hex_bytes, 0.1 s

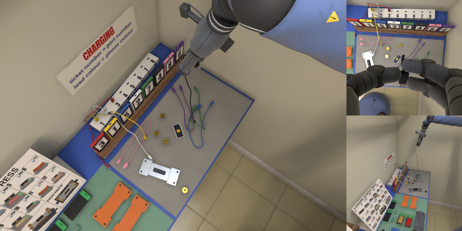R 56 522 361, -22 96 16, 59 0 81, 4, tips 0 -16 159, 15 6 161, -15 15 160. Base. Camera 1880, 1 94 35, 100 -1 0

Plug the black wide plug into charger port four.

7EF83D803800800800FFF800800800800800800800800800800800800
